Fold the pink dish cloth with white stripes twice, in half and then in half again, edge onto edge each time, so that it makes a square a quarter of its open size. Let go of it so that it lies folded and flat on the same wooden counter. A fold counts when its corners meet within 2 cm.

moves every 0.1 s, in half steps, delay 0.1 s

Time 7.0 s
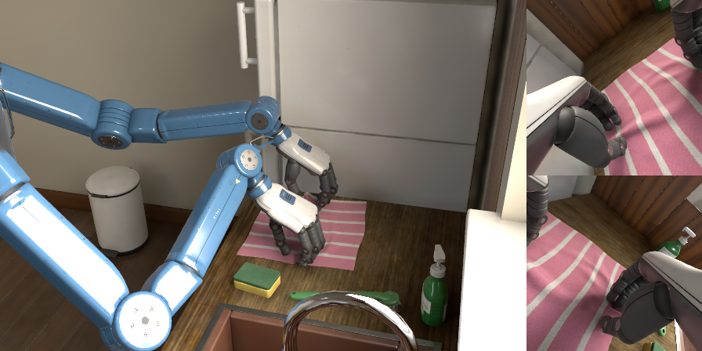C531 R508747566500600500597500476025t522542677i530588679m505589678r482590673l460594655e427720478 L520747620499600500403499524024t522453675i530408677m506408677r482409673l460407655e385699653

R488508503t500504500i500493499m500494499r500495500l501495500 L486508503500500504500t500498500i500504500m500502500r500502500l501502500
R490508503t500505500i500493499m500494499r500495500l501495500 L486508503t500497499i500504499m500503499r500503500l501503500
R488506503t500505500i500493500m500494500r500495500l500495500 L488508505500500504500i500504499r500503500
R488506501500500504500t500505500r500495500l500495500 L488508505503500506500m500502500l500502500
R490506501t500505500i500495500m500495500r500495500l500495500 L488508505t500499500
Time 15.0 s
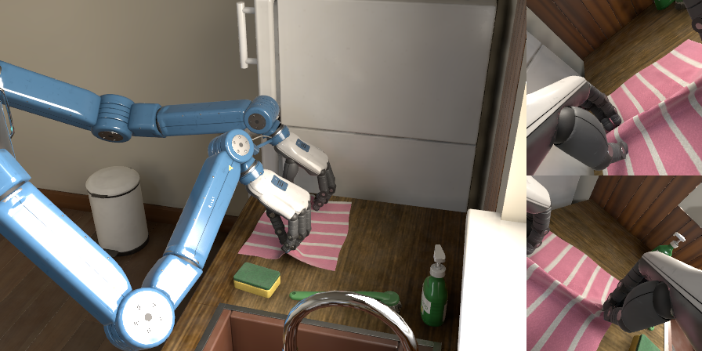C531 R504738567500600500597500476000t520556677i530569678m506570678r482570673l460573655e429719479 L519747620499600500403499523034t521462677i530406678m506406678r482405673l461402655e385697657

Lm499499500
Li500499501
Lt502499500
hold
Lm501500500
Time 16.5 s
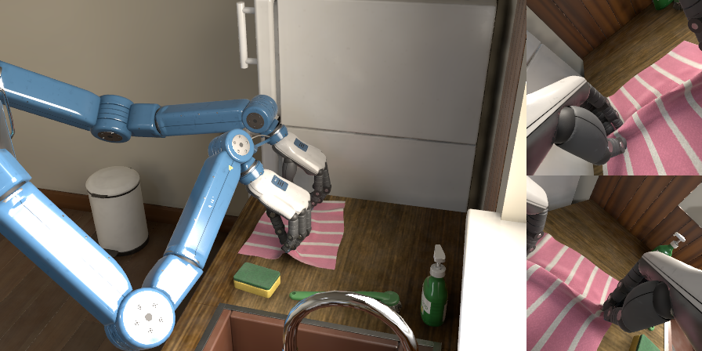C531 R504738567500600500597500476000t520556677i530569678m506570678r482570673l460573655e429719479 L518746621498600500403499523012t522452677i530419679m506417678r482420673l460416655e383698659

L488508503t500495500i500507499m500505500r500506500l500506500
L488508503500500504500t500495500i500506500m500505500r500506500l500506500
L488506505500500504500t500495500i500505500m500505500r500506499l501506500
L488506505t500494500i500500499m500505500l501505500
Lt500494500m500505500
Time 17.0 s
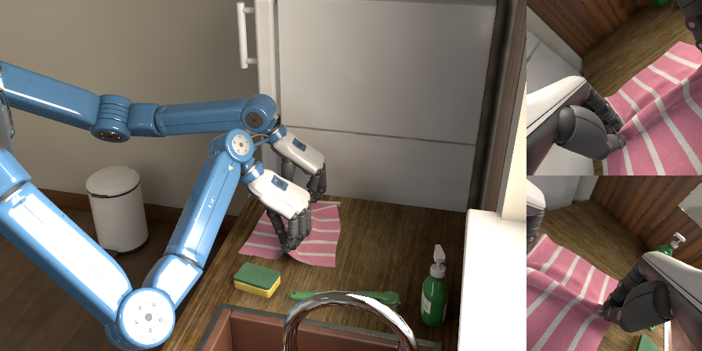C531 R504738567500600500597500476000t520556677i530569678m506570678r482570673l460573655e429719479 L516747621497600500403497523000t522447677i530426678m506425678r482429672l461426655e383698659

Lt500493500i500499500m500505500r500501500
L494506501t500496499i500501500m500501500
Lt500491497i500505499m500502499
Lt501485495i499509498m500504498
Lt501483494i499510497m500505498
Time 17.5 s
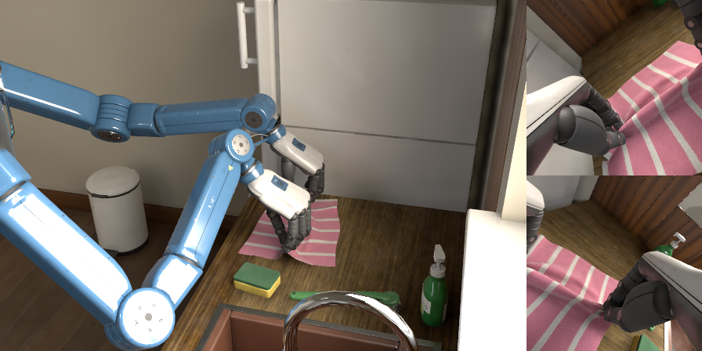C531 R504738567500600500597500476000t520556677i530569678m506570678r482570673l460573655e429719479 L516746621496600501403496523000t522444678i530425679m505428678r482430672l461427655e383698659

hold
hold
hold
hold
hold
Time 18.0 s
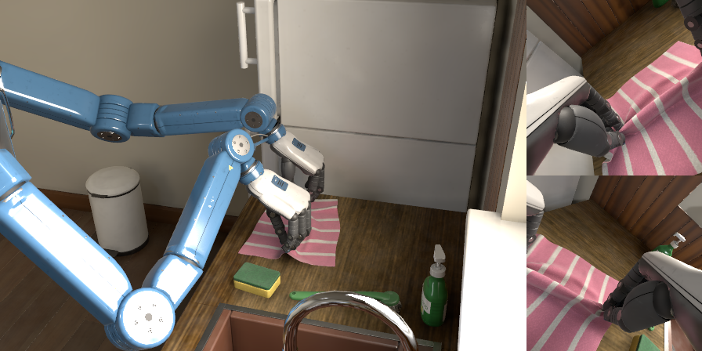C531 R504738567500600500597500476000t520556677i530569678m506570678r482570673l460573655e429719479 L516746621496600501403496523000t522444677i530425679m505429678r482430672l461427655e383698659

hold
hold
R498496500 L494496501
L494484501500500500500
R498494500 L496470500500502496500
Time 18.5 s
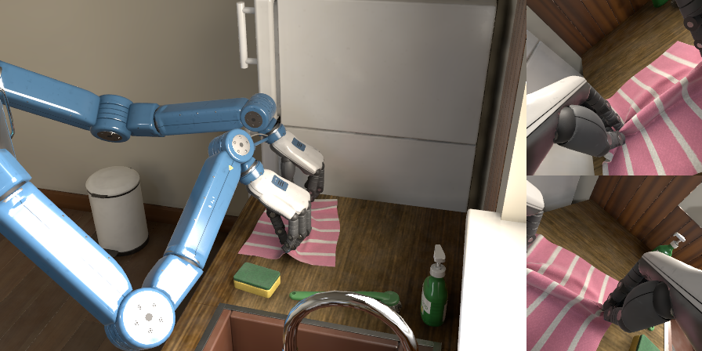C531 R504738567500600500597500476000t520556677i530569678m506570678r482570673l460573655e429719479 L515745621496600501403496523000t522444677i530425679m505429678r482430672l461427655e383698660

R498492500 L496460500t501483495
R498492502 L494460501500500496500
L496468502
L496484502
R498498500
